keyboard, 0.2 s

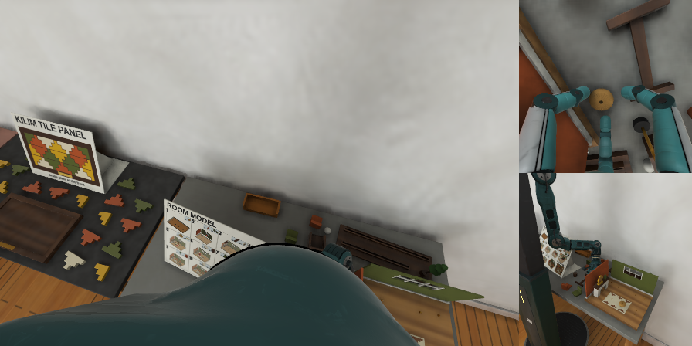R 254 895 84, 2 100 0, -39 1 92, 55, tips 0 -36 153, 31 18 152, -31 18 152. Base. Camera 922, 0 83 55, 100 0 0

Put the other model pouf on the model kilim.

> f5 w1 x1
